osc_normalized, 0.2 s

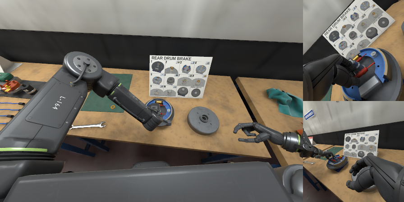R 233 -372 221, -5 76 -64, 100 7 0, 19, tips 12 23 104, 20 55 105, 6 55 105, -8 33 56, -18 33 50. L 426 -48 94, 16 -2 -99, -97 15 -17, 7, tips 12 -28 105, 20 -47 106, 5 -47 105, -8 -35 47, -18 -35 43. Base. Head -3 54. Camera 124 -6 643, 58 -3 -81, -5 -100 0

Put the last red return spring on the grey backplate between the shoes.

[0.000, 0.000, 0.000, 0.000, 0.000, 0.000, 0.51, 0.000, 0.000, 0.000, 0.000, 0.000, 0.000, 0.000, 0.000, 0.000, 0.000, 0.000, 0.000, 0.000, 0.000, 0.000, -0.002, -0.006, -0.020, 0.039, 0.055, -0.007, 1.00, 0.000, 0.000, 0.000, 0.000, 0.000, 0.000, 0.000, 0.000, 0.000, 0.000, 0.000, 0.000, 0.000, 0.000, 0.000, 0.000, 0.000, 0.000, 0.000, 0.000]
